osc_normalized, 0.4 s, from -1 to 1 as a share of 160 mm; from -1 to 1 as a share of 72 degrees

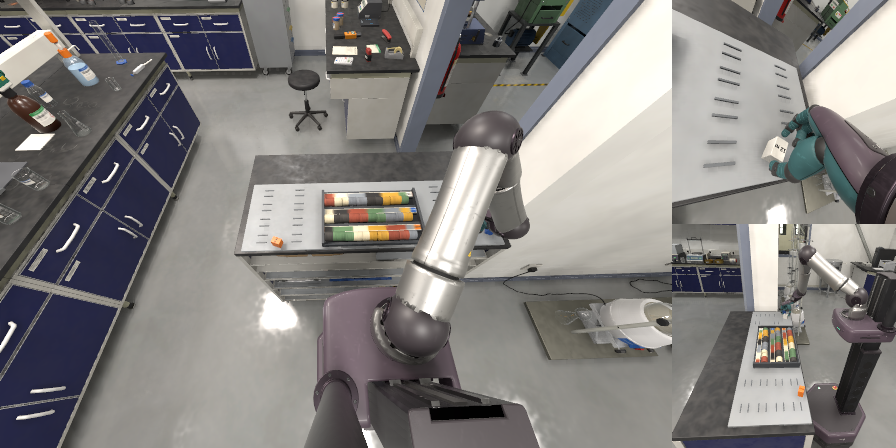R 411 -394 52, 0 0 -100, 87 -50 0, 27, tips 15 18 125, 15 76 126, 6 43 74, -10 40 66, -21 39 60. Base. Camera 10 149 797, 51 -2 -86, -4 -100 0

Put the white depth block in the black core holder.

[-0.005, 0.003, -0.030, 0.000, 0.000, 0.000, 0.43, 0.000, 0.000, 0.000, 0.000, 0.000, 0.000, 0.000, 0.000, 0.000, 0.000, 0.000, 0.000, 0.000, 0.000, 0.000, 0.000, 0.000, 0.000]
